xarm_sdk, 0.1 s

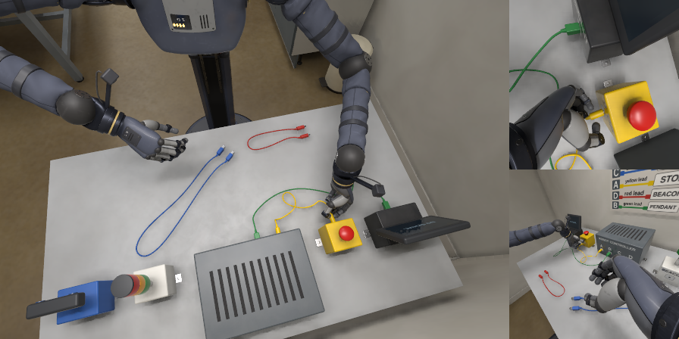R 405 -45 233, -39 57 -72, 82 57 0, 26, tips 15 26 124, 21 67 125, 4 68 125, -12 68 122, -28 70 109. L 599 380 39, 61 -51 -61, 13 -69 71, 16, tips 17 -25 106, 17 -68 108, 6 -44 74, -10 -40 66, -22 -39 60. Base. Camera 751 124 826, -38 4 -92, 5 100 2
right.set_servo_cartesian([405.1, -45.5, 232.7, -179.9, -43.8, 124.7])
right.set_gripper_position(231)
right.move_thumb(15.1, 26.2, 124.3)
right.move_index(21.0, 67.1, 125.1)
right.move_middle(4.1, 67.5, 125.4)
right.move_ring(-12.4, 67.9, 121.7)
right.move_little(-27.7, 70.4, 109.3)
left.set_servo_cartesian([599.3, 380.0, 38.8, 130.8, -20.9, 33.0])
left.set_gripper_position(139)
left.move_thumb(16.9, -25.1, 105.9)
left.move_index(17.4, -68.0, 107.9)
left.move_middle(6.4, -43.7, 74.4)
left.move_ring(-9.6, -39.9, 66.3)
left.move_little(-21.5, -38.8, 59.9)
base.move(0.0, 0.0, 0.0)

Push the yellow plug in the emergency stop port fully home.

right.set_servo_cartesian([405.0, -45.5, 232.7, -179.9, -43.9, 124.5])
right.set_gripper_position(227)
right.move_thumb(15.1, 25.4, 124.5)
right.move_index(21.0, 66.8, 125.7)
right.move_middle(4.0, 67.8, 125.4)
right.move_little(-27.6, 69.5, 109.1)
left.set_servo_cartesian([600.1, 379.3, 36.6, 130.8, -20.9, 33.0])
left.set_gripper_position(140)
left.move_thumb(17.1, -25.7, 106.0)
left.move_index(17.4, -68.1, 108.0)
left.move_middle(6.3, -43.7, 73.8)
left.move_ring(-10.6, -41.0, 66.3)
left.move_little(-21.4, -38.8, 59.9)
